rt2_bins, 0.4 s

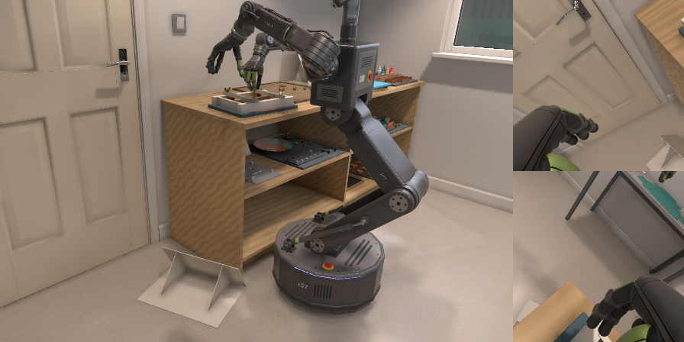R 388 95 948, -1 0 -100, -8 100 0, 29, tips 15 25 125, 24 68 126, 7 69 125, -10 41 66, -21 39 60. L 283 432 1057, 0 0 -100, -100 0 0, 96, tips 15 12 123, 21 -106 124, 4 -106 125, -13 -107 122, -28 -104 102. Base. Camera -586 1580 1254, 50 -78 -37, -83 -55 3

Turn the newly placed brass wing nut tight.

0 128 129 130 129 127 197 179 128 128 128 128 128 128 128 128 128 128 128 128 128 128 128 128 128 128 128 128 128 0 128 128 128 128 128 128 128 128 128 128 128 128 128 128 128 128 128 128
